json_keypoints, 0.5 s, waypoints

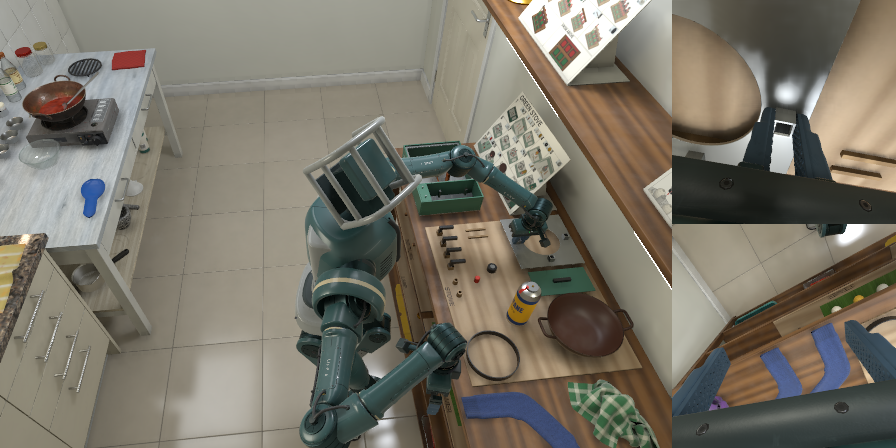R 271 -366 297, 0 0 -100, 0 100 0, 110. L 586 330 45, -6 20 -98, -97 -26 0, 18. Base. Camera 139 -852 1390, -12 65 -75, 99 16 -1
{"right": {"points": [270.8, -365.6, 416.9, 270.7, -430.6, 296.9, 270.8, -300.6, 296.9]}, "left": {"points": [592.5, 306.6, 162.0, 567.2, 325.4, 44.6, 604.1, 335.4, 44.5]}, "base": [0.0, 0.0, 0.000]}

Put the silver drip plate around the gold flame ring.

{"right": {"points": [270.6, -364.6, 417.3, 270.6, -429.7, 297.4, 270.6, -299.7, 297.3]}, "left": {"points": [592.1, 306.9, 163.1, 571.5, 326.7, 45.6, 599.8, 334.0, 45.5]}, "base": [0.0, 0.1, 0.000]}
